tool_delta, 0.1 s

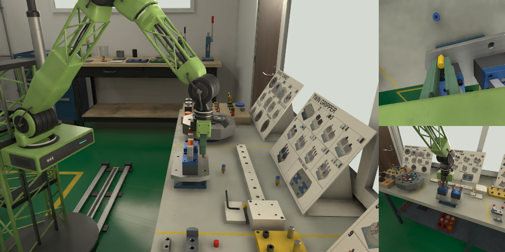R 48 461 943, -1 100 0, -2 0 -100, 12. Camera 535, 0 35 94, 100 0 0

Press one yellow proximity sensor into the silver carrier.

R500500500500500500497
